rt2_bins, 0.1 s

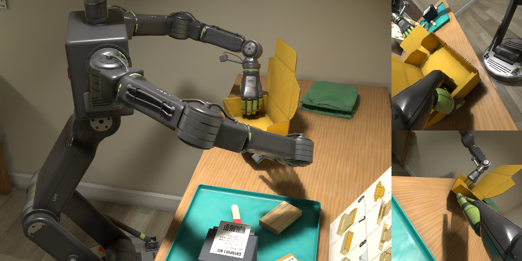R 482 -281 886, 1 23 -97, 3 97 23, 26, tips 56 104 74, 26 141 101, 4 150 107, -18 145 98, -40 123 85. L 509 147 865, 1 17 -99, 23 96 17, 3, tips 18 -34 124, 20 -53 123, 4 -51 123, -12 -53 120, -27 -52 109. Base. Camera 66 -1422 1732, 14 85 -50, 98 -17 -2

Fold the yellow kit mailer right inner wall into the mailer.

0 128 131 129 130 129 128 180 128 128 128 128 128 128 128 130 125 128 128 128 128 128 128 128 128 128 128 128 128 255 128 128 128 128 128 128 128 128 128 128 128 128 128 128 128 128 128 128
